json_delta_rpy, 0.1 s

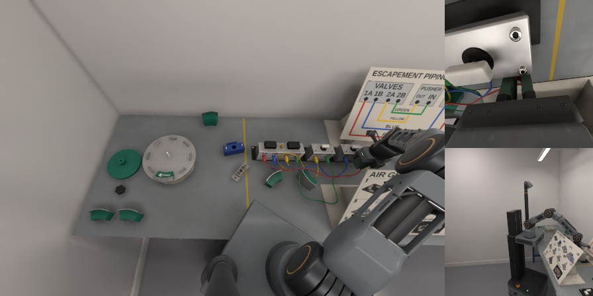R 590 -104 56, -1 0 -100, 55 -83 -1, 12. Base. Head 35 60. Camera -6 204 734, 41 29 -87, 57 -82 0

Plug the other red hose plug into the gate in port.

{"arm": {"grip": 0.00}}
